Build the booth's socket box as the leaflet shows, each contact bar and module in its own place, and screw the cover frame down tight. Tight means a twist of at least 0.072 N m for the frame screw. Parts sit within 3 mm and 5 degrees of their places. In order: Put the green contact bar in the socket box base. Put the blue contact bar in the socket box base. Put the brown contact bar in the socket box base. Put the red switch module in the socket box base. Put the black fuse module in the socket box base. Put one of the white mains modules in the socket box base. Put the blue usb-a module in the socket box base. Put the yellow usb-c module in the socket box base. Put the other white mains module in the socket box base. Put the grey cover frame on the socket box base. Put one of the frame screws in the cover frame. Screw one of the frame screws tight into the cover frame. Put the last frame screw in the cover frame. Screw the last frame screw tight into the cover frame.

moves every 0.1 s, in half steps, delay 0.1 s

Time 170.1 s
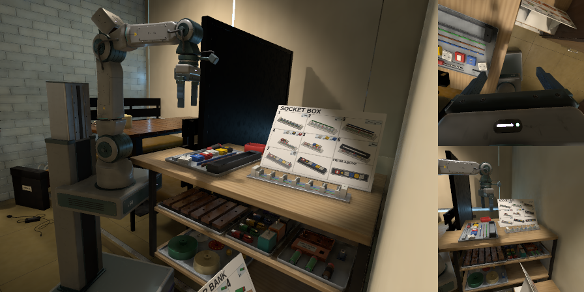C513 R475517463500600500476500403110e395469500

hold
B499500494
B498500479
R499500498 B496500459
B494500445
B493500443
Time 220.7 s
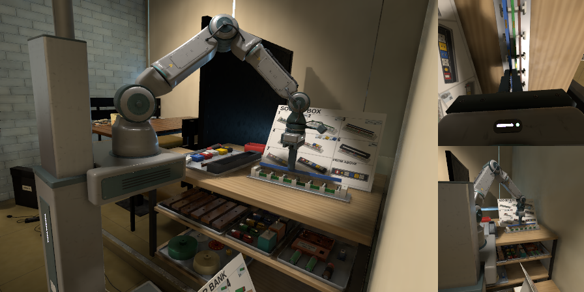C513 R568567464500600500446500416004e501454481

R503504498
R502508499
R500510500
R500512500
R500512500
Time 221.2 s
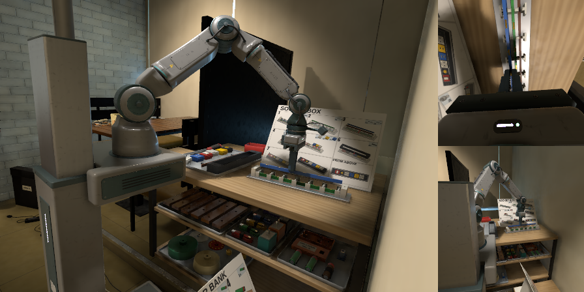C513 R569568464500600500446500416004e502455481

R500512500
R498510501
R498510501
R500512500
R502512499
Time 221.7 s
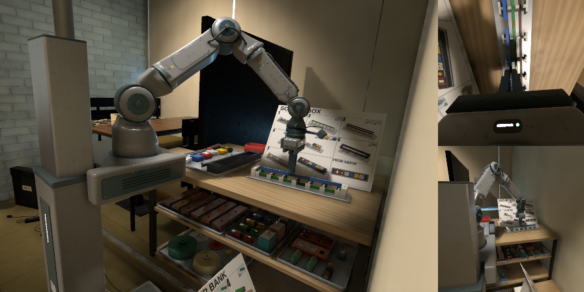C513 R569572464500600500446500416004e503456481

R500512500
R500512500
R499512498
R499510498
R500510500
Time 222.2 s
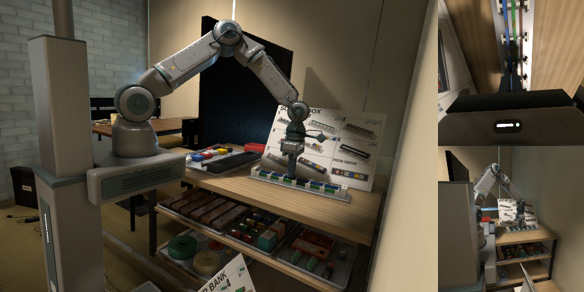C513 R569575464500600500446500416004e505458481

R500512500
R500510500
R500500500
hold
hold
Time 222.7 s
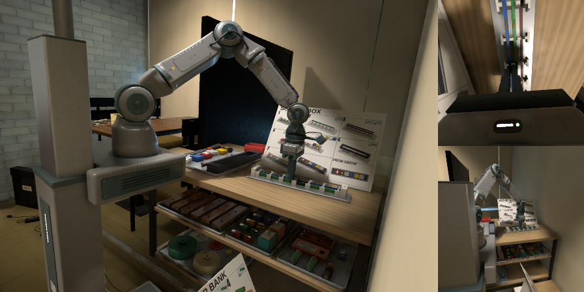C513 R569576464500600500446500416004e505459481

hold
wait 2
R500498500
R498496501500500500514
R500496500500500500508
hold
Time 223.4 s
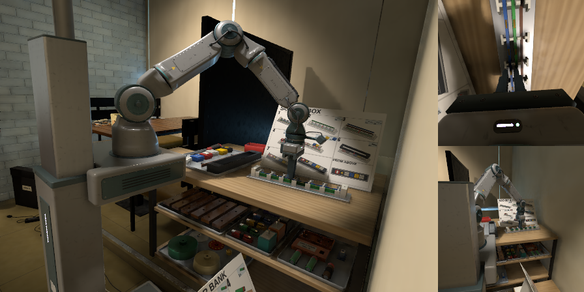C513 R569576464500600500446500416018e505459481

hold
R500500500
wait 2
R500486500
R497468500
R497448500
